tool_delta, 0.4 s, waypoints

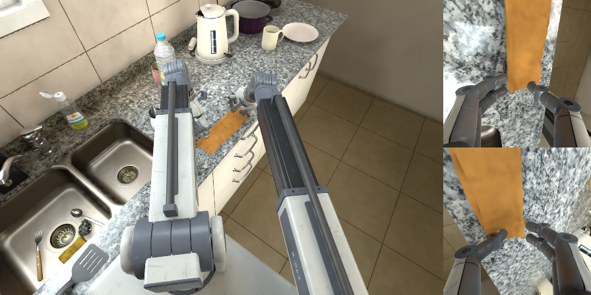R 66 688 675, -25 86 44, -68 -48 56, 29, tips 0 -24 146, 12 22 146, -12 22 147. L -76 689 545, 26 94 -22, 71 -34 -62, 31, tips 0 25 145, 12 -23 147, -12 -23 146. Camera 1634, 0 82 57, 100 0 0

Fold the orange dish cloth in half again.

R470454449487505514507t500497500i500504500m500504500 L528515480522509450514t500507500i500493500m500493500
